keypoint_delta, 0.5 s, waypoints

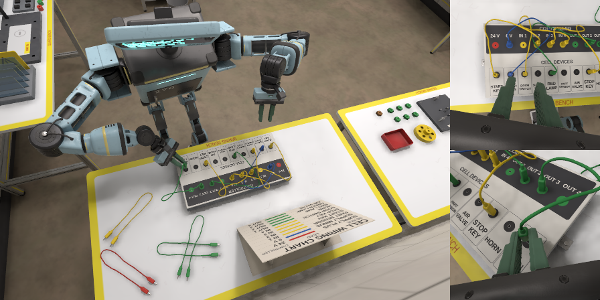R -120 958 424, 66 70 -26, -37 0 -93, 12. L 215 774 556, 3 90 -43, -100 0 -7, 28. Base. Camera 1056, 6 88 46, 100 -7 0

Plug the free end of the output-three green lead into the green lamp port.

R502506500496500489504500511 L500500501 B500500500
